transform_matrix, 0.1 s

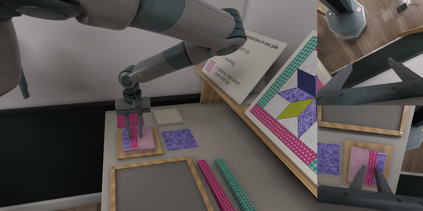R 446 -239 48, 1 0 -100, -31 95 0, 34. L 443 277 193, 0 0 -100, 0 100 0, 128. Base. Camera -222 -438 598, 85 13 -51, 15 -99 1
right matrix: -0.952 -0.307 0.005 0.446 -0.307 0.952 0.002 -0.239 -0.006 0.000 -1.000 0.048; gripper: 0.034
left matrix: -1.000 0.000 -0.001 0.443 0.000 1.000 0.000 0.277 0.001 0.000 -1.000 0.193; gripper: 0.128
base: 0.000 0.000 0.000

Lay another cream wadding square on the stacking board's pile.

right matrix: -0.952 -0.307 0.006 0.450 -0.307 0.952 0.001 -0.236 -0.006 -0.001 -1.000 0.047
left matrix: -1.000 0.000 0.000 0.443 0.000 1.000 0.000 0.277 0.000 0.000 -1.000 0.193
base: 0.000 0.000 0.001
